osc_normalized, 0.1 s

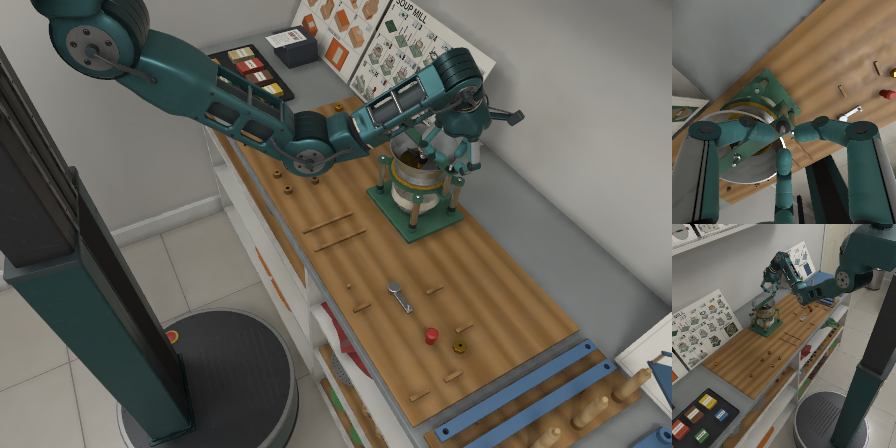R 624 -99 222, 1 0 -100, -87 -49 -1, 26, tips 0 -21 136, 18 11 137, -19 11 136. Base. Camera 147 -682 864, 24 61 -76, 93 -36 0

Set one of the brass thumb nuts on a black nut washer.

[0.001, 0.000, 0.010, 0.000, 0.000, 0.000, 0.65, 0.000, 0.000, 0.000, 0.000, 0.000, 0.000, 0.000, 0.000, 0.000, 0.000, 0.000, 0.000]
